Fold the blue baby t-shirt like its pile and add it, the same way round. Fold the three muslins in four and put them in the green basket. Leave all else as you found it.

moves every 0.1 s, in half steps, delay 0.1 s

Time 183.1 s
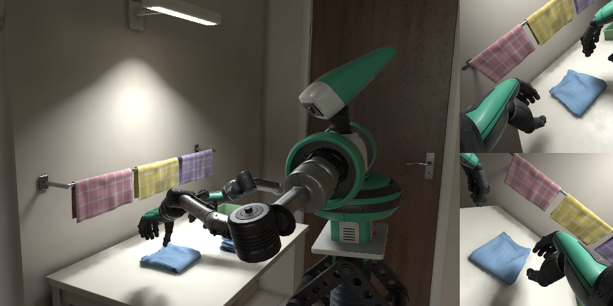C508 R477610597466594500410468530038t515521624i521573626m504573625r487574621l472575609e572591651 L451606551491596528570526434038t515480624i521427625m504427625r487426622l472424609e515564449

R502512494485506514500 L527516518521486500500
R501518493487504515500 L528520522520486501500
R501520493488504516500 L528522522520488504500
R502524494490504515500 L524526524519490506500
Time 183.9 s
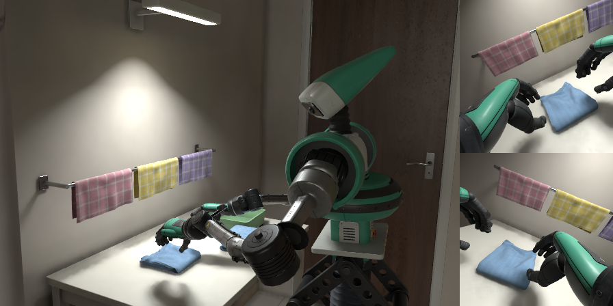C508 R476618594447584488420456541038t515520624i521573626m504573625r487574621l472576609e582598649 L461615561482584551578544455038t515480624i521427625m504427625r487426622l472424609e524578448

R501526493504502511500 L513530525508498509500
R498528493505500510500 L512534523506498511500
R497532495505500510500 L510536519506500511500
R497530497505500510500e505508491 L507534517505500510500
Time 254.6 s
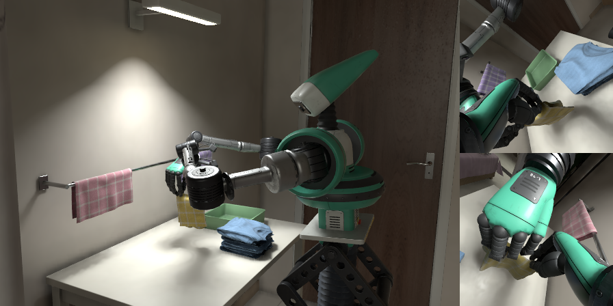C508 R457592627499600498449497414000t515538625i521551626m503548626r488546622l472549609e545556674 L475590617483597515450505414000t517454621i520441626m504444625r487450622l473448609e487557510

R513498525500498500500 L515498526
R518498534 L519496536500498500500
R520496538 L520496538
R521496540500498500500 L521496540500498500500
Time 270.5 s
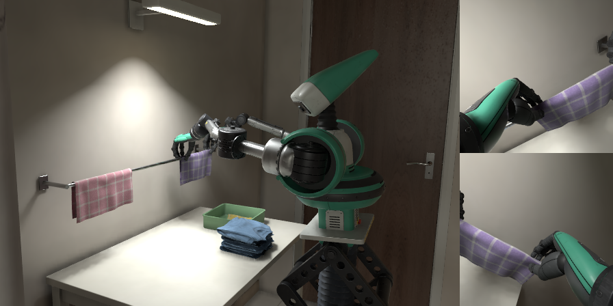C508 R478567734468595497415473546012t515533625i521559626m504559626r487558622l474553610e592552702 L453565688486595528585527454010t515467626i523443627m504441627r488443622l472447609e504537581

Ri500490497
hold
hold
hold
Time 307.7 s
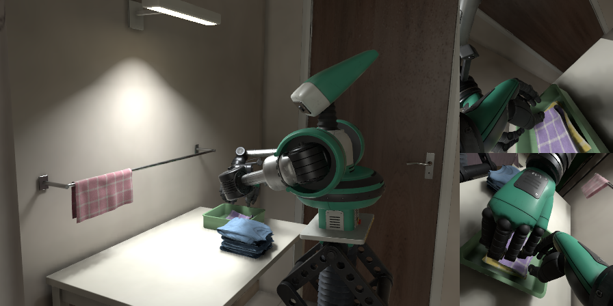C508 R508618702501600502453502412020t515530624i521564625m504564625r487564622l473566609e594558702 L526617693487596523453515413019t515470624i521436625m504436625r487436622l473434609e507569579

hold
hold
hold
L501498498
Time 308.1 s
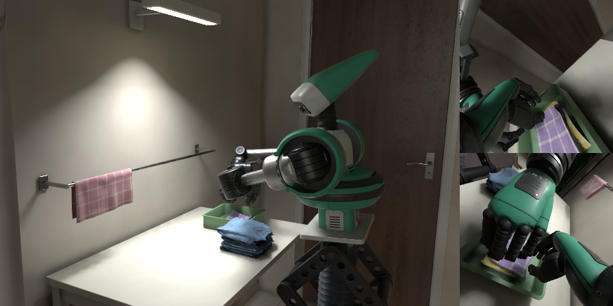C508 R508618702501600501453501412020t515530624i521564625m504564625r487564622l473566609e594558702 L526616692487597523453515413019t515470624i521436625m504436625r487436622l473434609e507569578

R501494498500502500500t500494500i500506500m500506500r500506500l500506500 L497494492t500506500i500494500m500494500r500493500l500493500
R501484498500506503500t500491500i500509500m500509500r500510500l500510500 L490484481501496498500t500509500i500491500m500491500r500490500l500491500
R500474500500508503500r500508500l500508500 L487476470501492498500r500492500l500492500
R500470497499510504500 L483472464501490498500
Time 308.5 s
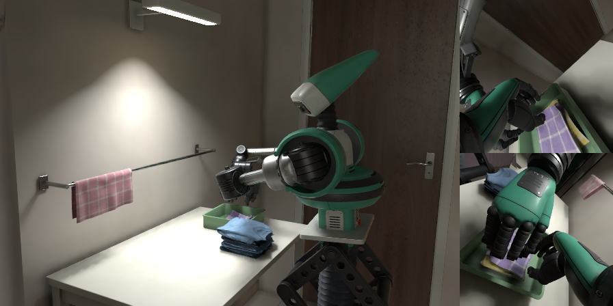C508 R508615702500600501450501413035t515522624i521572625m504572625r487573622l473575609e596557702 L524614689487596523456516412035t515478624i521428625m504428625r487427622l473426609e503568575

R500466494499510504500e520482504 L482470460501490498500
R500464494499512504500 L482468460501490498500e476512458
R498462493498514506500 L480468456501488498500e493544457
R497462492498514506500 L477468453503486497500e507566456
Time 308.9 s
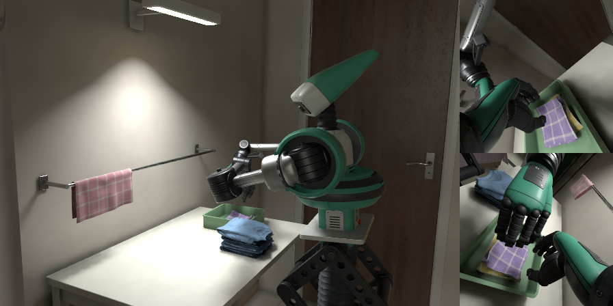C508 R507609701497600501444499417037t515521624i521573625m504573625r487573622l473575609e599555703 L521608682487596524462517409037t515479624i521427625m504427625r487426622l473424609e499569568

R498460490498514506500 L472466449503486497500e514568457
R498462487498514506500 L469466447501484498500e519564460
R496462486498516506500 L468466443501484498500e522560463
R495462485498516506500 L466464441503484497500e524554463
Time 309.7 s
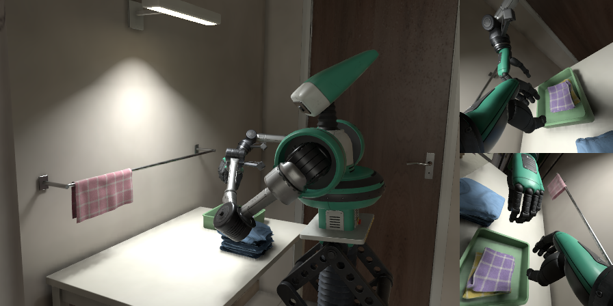C508 R505593695488599499426490433037t515521624i521573625m504573625r487573622l473575609e608550703 L507594658485596525485523404037t515479624i521427625m504427625r487426622l473424609e506593550

R479466455493520508500 L451468428504480495500e523530467
R472466447493520508500 L447470427504478495500e522528469
R469468438495522509500 L444470424504476495500e519524472
R464470432495522509500 L441470425505476494500e518520473
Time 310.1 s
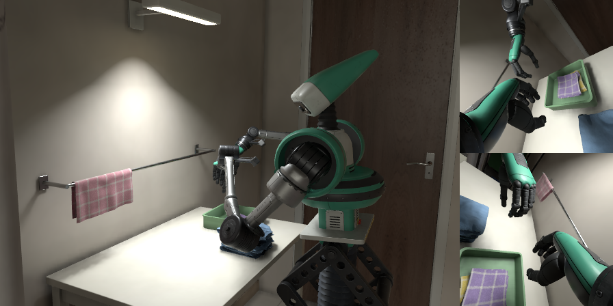C508 R499586685483598497418484445037t515521624i521573625m504573625r487573622l473575609e609549703 L496587643484595527501527404037t515479624i521427625m504427625r487426622l473424609e510600543

R461468426495522509500 L440470423505476494500e517514475
R458470421493524508500 L437470423505476494500e513512476
R455470418492524509500 L435470422507476495500e507508480
R452472415492524509500 L432472422507476495500e504506483
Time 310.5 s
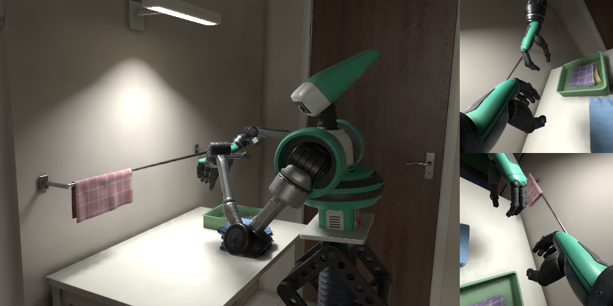C508 R489580667476597497410476463037t515521624i521573625m504573625r487573622l473575609e601548704 L481580625483594529521532408037t515479624i521427625m504427625r487426622l473424609e514604536

R452470415492524509500 L431472421505476494500e500502484
R452472415492524506500 L430470423507476492500e496498486
R450472417492524506500 L431472424507476492500e492494488
R451472420492524506500 L430472425505476494500e488492489
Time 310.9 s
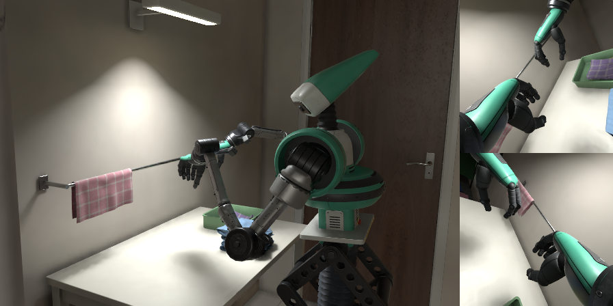C508 R478574650470595497407470480037t515521624i521573625m504573625r487573622l473575609e586549702 L467574609482594531538535415037t515479624i521427625m504427625r487426622l473424609e514604533

R452472424491524508500 L430472425507476495500e485490490
R453474427492524506500 L430472425507478495500e482486490
R451472428490524505500 L431472424507478492500e478484492
R450470427490524505500 L429468420507476492500e476480495
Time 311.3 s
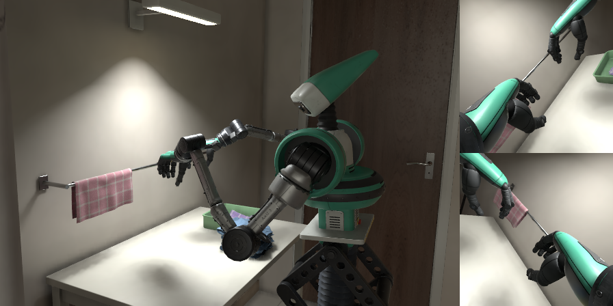C508 R467568635466594496406466498037t515521624i521573625m504573625r487573622l473575609e568548695 L452568594482593532553537424037t515479624i521427625m504427625r487426622l473424609e510601531

R447472424489526504500 L426470417508476491500e473476495
R445472423489528504500 L426468417508476491500e471472493
R441472425489526504500 L428470418507476492500e468470491
R440472429489526504500 L428470421507476492500e467466490
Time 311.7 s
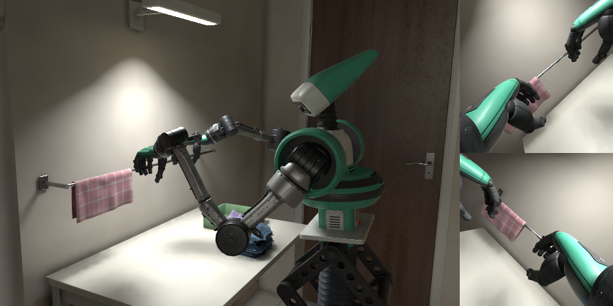C508 R455562619463593495408464519037t515521624i521573625m504573625r487573622l473575609e550546681 L436561577482592535568537436037t515479624i521427625m504427625r487426622l473424609e504596530

R442474436489524504500 L428474427507478492500e468464488
R445476441489522504500 L430474434507482492500
R446480450490518502500 L434478445505484494500
R446482458492516503500 L439482455504486495500
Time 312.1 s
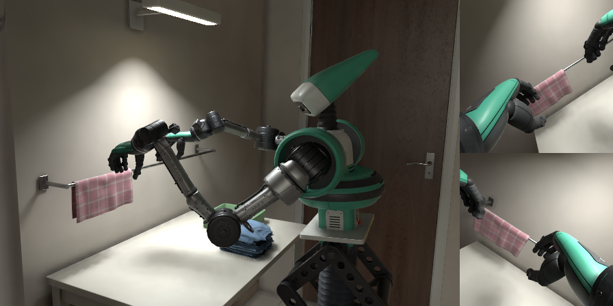C508 R443557607461592494413465536037t515521624i521573625m504573625r487573622l473575609e538543664 L421556563483591537578535448037t515479624i521427625m504427625r487426622l473424609e497587527

R448486468495514503500 L441486464503488497500
R450490478496510502500e479482442 L443490474503490497500
R455494487497506500500e487472457 L447492485501492498500
R457496497499504502500e494470468 L453494496
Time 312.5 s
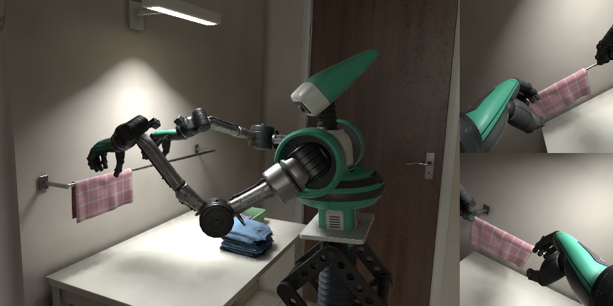C508 R433555601460591494417466543037t515521624i521573625m504573625r487573622l473575609e533540653 L410554557484591538582534454037t515479624i521427625m504427625r487426622l473424609e494582526

R458500506e495472472 L454500505
R454500510e498476472 L452502509
R450504515e498478466 L450506512
R449506516e494488461 L450508515
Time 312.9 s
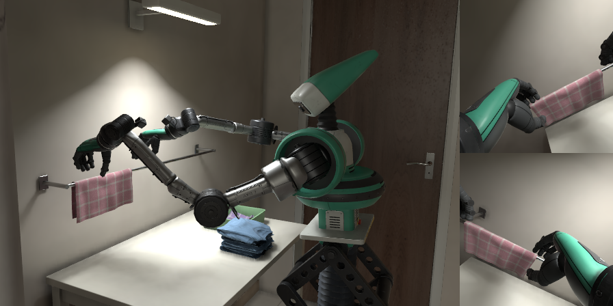C508 R423556603459591495417466545037t515521624i521573625m504573625r487573622l473575609e531534644 L399554558483591537583534455037t515479624i521427625m504427625r487426622l473424609e489573527

R450506518e496496456 L453508517
R454510519e494510455 L457512518
R466504515e496506462 L468502515
R484506510 L485506508
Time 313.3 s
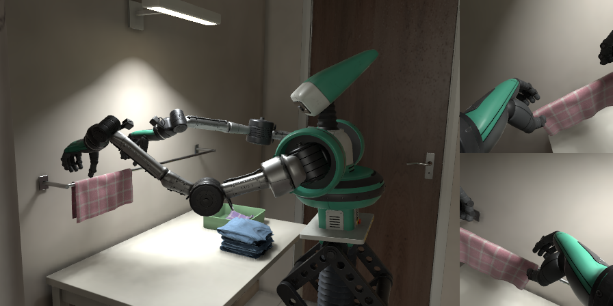C508 R414557606460591495417466545037t515521624i521573625m504573625r487573622l473575609e530534635 L390556561483591537583534455037t515479624i521427625m504427625r487426622l473424609e486567529

hold
hold
hold
hold
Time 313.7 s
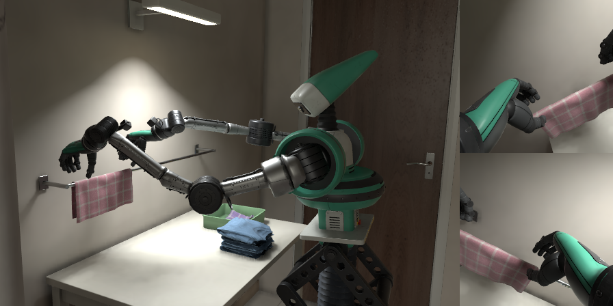C508 R413557606459591495417465545037t515521624i521573625m504573625r487573622l473575609e530534634 L389556562483591537583534455037t515479624i521427625m504427625r487426622l473424609e486567530

hold
R500502500
hold
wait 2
R499506502 L499506502
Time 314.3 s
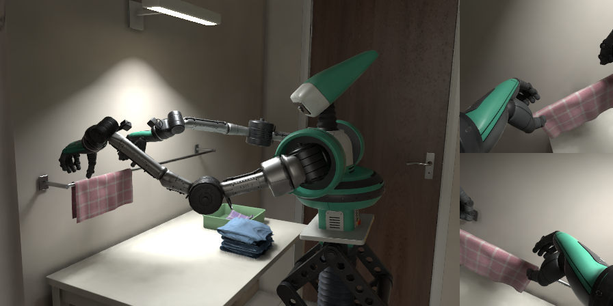C508 R413558606459591495417465545037t515521624i521573625m504573625r487573622l473575609e530534634 L389556562483591537583534455037t515479624i521427625m504427625r487426622l473424609e486567530

R497516503 L496516502
R495524503 L493524502
R493528505 L493526502
R493530505 L493528502
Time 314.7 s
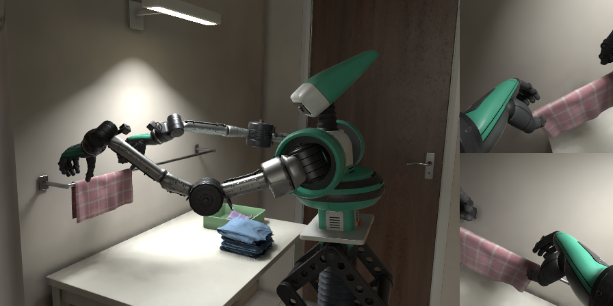C508 R412562607459591495417466544037t515521624i521573625m504573625r487573622l473575609e530536634 L388560562483591537583534455037t515479624i521427625m504427625r487426622l473424609e487568530

R495530506 L493528502
R496524505 L495524503
R496520505 L495518503
R499510502 L499510502
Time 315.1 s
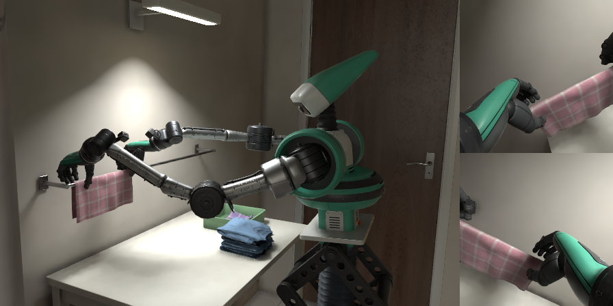C508 R411567608459591495417466545037t515521624i521573625m504573625r487573622l473575609e530539634 L387565563483591537583534455037t515479624i521427625m504427625r487426622l473424609e487570530

L500504500
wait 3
R500500500
hold
L503498500
hold
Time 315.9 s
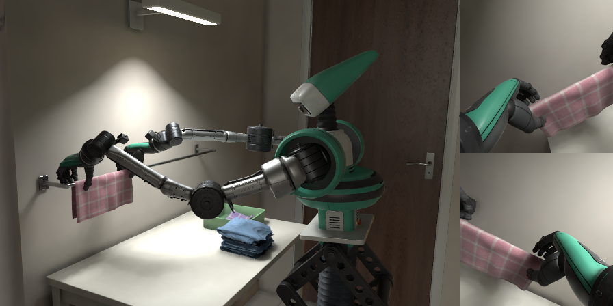C508 R411568608459591495417466545037t515521624i521573625m504573625r487573622l473575609e530539633 L386566563482591537583534455037t515479624i521427625m504427625r487426622l473424609e487570530

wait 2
Rt500506500i500496500m500495500r500495500l500496500 Lt500494500i500504500m500505500r500505500l500505500
L500498500
Rt500506500i500496500m500495500r500495500l500496500 Lm500505500r500505500l500505500
Rt500505500i500496500m500495500r500495500l500495500 Lt500496500i500503500m500505500r500505500l500505500
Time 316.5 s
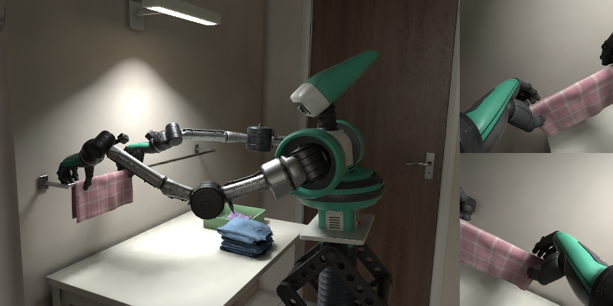C508 R411568608459591495417466545030t515525624i521570625m504569625r487570622l473572609e530539633 L386566563483591537583534455030t515475624i521430625m504430625r487430622l473428609e487570530

Rt500504500i500496500m500495500r500495500l500495500 Lt500496500i500503500m500505500r500505500l500505500
Rt500504500i500496500m500495500r500495500l500495500 Lt500496500i500503500m500505500r500505500l500505500
Rt500504500i500495500m500495500r500495500l500495500 Lt500496500i500503500m500505500r500505500l500505500
Rt500504500i500495500m500495500r500495500l500495500 Lt500496500i500503500m500505500r500505500l500505500
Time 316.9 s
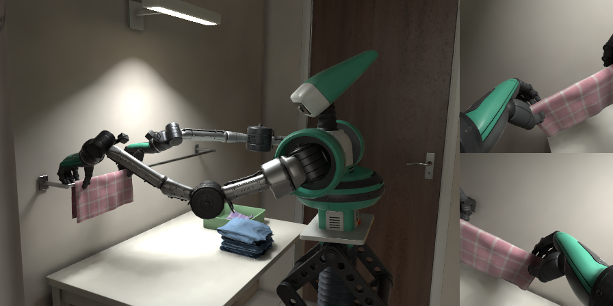C508 R411568608459591495417466545018t515531624i521564625m504563625r487563622l473566609e530539633 L386566563483591537583534455019t515470624i521434625m504437625r487437622l473435609e487570530

Rt500504500i500495500m500494500r500495500l500495500 Lt500496500i500503500m500505500r500505500l500505500
Rt500505500i500495500m500494499r500494500l500494500 Lt500496500i500503501m500505500r500505500l500505500
Rt500505500i500494500m500493499r500493499l500494500 Lt500495500i500504501m500506500r500505500l500505500
Rt500507499i500493499m500497498r501492499l500494500 Lt500494500i500505500m500507499r500506500l500505500
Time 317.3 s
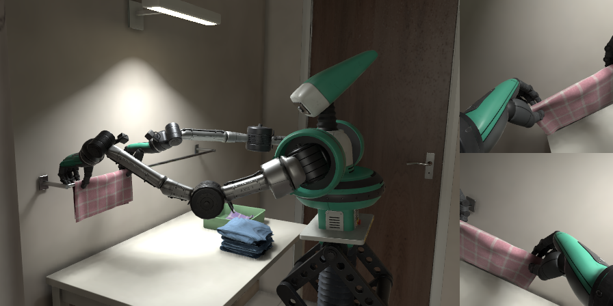C508 R410568608459591495417465544013t515533625i522561626m504561627r487560623l473559610e530539633 L386566563483591537583534455013t515467625i521437626m504441626r487442622l473441609e487570530

Rt500503499i499491499r501497499l500500499 Lt500497499i500507499m500508498r500507499l500501500
Rt500507498i499495498m500495498r501495498l500498499 Lt500498499i500507499m500504498r501507499
Rt501512496i499492497m500494498 Lr501508499
Rt501518495i499490496m500493498l500499500
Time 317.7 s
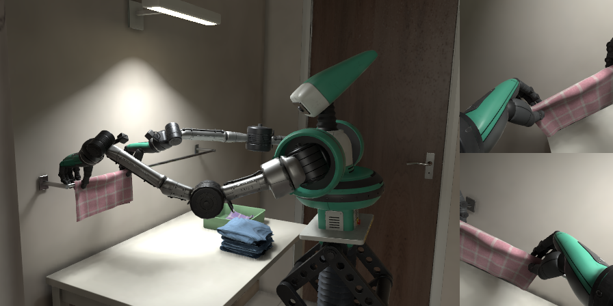C508 R410568609459591495417465544012t515533625i521559627m504560626r487559623l472558609e530539633 L386566563483591537582534455009t515467625i521442626m504444627r487447623l473443610e487570530

Rt501519494i499489496m501492497l500499500 Lt500492498m500504498r501503498l499501500
Lt501487496i499507497m500505498r501503498
Lt501483494i499509496m500506497
Lr501505498l499502499
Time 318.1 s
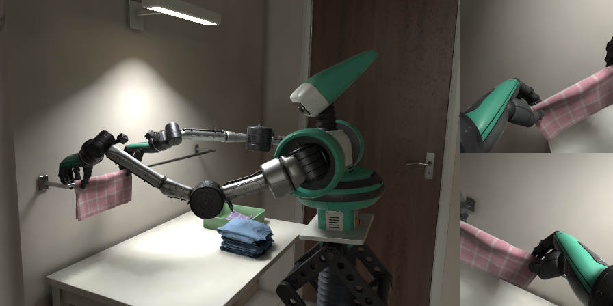C508 R410568609459591495417465544011t515534625i521559626m504560626r487559623l472558609e530539633 L386566563483591537582534455007t515466625i521442626m504445626r487447623l473443610e487570530

Lt501484495
hold
hold
Ll499501500
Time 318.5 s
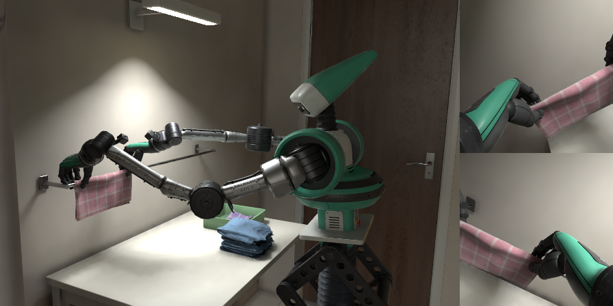C508 R410568608459591495417465544011t515534625i521559626m504560626r487559623l472558609e530539633 L386566563483591537582534455006t515465624i521442625m503445626r487448623l473443609e487570530

hold
hold
hold
hold
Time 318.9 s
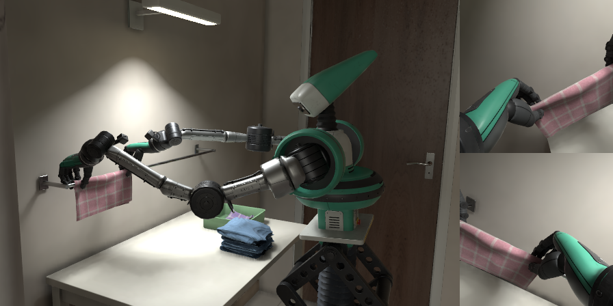C508 R410568608459591495417465544011t515534625i521559626m504560626r487559623l472558609e530539633 L386566563483591537582534455006t515465624i521442626m503445626r487448623l473443609e487570530

hold
hold
hold
hold
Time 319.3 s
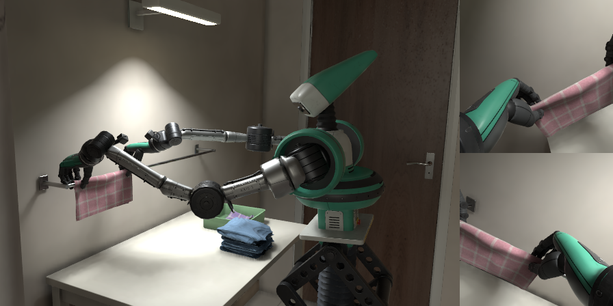C508 R410568608459591495417465544011t515534625i521559626m504560626r487559623l472558609e530539633 L386566563483591537582534455006t515465624i521442626m503445626r487448623l473443609e487570530

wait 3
R505498497
L504492495
R504494495 L504490495
R505492497 L504488495
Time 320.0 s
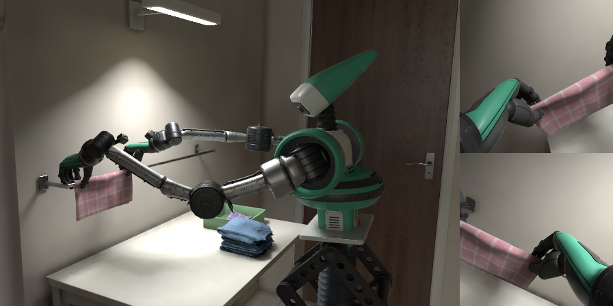C508 R410568609459591495417466544011t515534625i521559626m504560626r487559623l472558609e530539633 L386566563483591537582534455006t515465624i521442626m503445626r487448623l473443609e487570530

R505490497 L505484497
R505486497 L505482497
R507482495l501498500 L505478497
R508480497r501495498 L507474495
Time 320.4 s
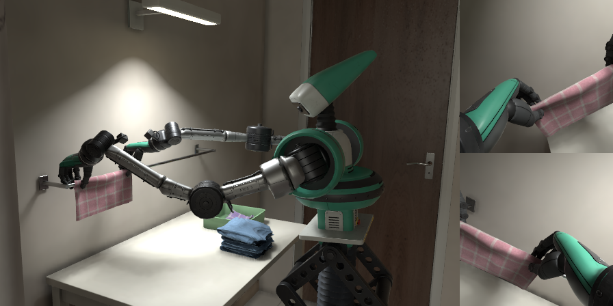C508 R410567608460591494417466544011t515533625i521558626m504559626r487558623l472557609e530539633 L386566563484591537583533455007t515466625i521442625m503445626r487448623l473443609e487570530

R508480497 L507470495
R508482499l500499500 L507466495
R507486501 L508464494l500501500
R507488501 L507466495m501508497
